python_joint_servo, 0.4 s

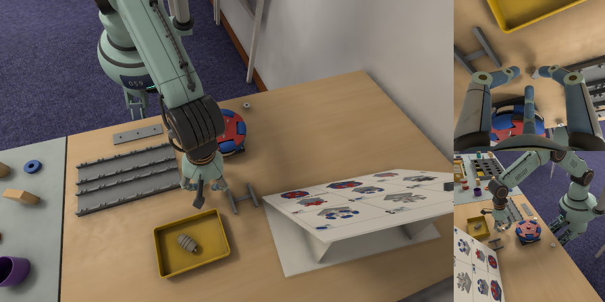R joints -20 44 66 -4 61 152, 570 212 41, -1 0 -100, -66 -75 0, 36, tips 0 -26 146, 22 13 146, -23 13 146. Torso joints 212. Base. Camera 791 215 572, -49 11 -86, 17 98 3
arm.servo_j([-0.344, 0.766, 1.145, -0.062, 1.069, 2.657])
arm.gripper.move(0.036)
arm.move_thumb(0.000, -0.026, 0.146)
arm.move_index(0.022, 0.013, 0.146)
arm.move_middle(-0.023, 0.013, 0.146)
torso.move(0.212)
base.move(0.000, 0.000, 0.000)

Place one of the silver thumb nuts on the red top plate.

arm.servo_j([-0.342, 0.793, 1.156, -0.069, 1.037, 2.708])
